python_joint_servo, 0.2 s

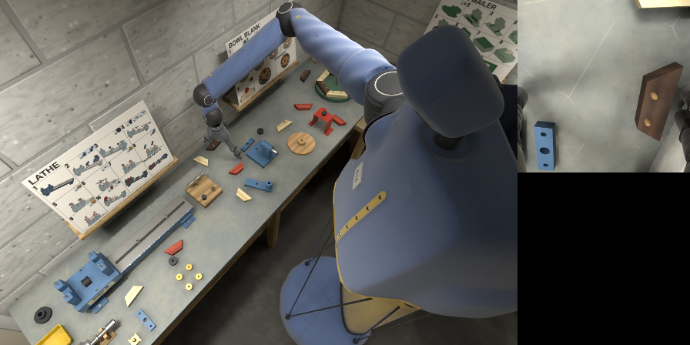R joints 74 64 -102 102 -71 -15 156, 617 -521 883, -6 -10 -99, 88 -47 0, 152, tips 0 -92 177, 15 90 178, -15 91 178. Torso joints 903. Base. Camera 370 380 2106, 4 -53 -84, -100 -8 0
arm.servo_j([1.295, 1.118, -1.788, 1.777, -1.246, -0.266, 2.717])
arm.gripper.move(0.152)
arm.move_thumb(0.000, -0.092, 0.177)
arm.move_index(0.015, 0.090, 0.178)
arm.move_middle(-0.015, 0.091, 0.178)
torso.move(0.903)
base.move(0.000, 0.000, 0.000)

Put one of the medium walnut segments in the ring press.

arm.servo_j([1.282, 1.115, -1.795, 1.769, -1.225, -0.270, 2.710])
arm.move_thumb(0.000, -0.087, 0.177)
arm.move_index(0.015, 0.086, 0.178)
arm.move_middle(-0.015, 0.086, 0.178)
torso.move(0.906)
base.move(0.000, 0.000, -0.001)
